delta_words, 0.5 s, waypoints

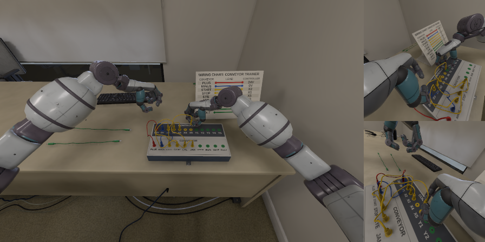R 51 523 507, -29 94 -20, -65 -4 76, 0, tips 24 44 134, 27 69 136, 9 56 79. L -133 418 503, 31 92 -23, -57 -1 -82, 12, tips 24 -35 133, 26 -81 135, 9 -54 93. Base. Head 0 45. Camera 628, 0 71 71, 100 0 0

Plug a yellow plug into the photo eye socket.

R down 16 tipaway 0t502518492i504482488m500500500 L near 1 tipaway 0 open 1t500500500i500499500m500500500 B500500500
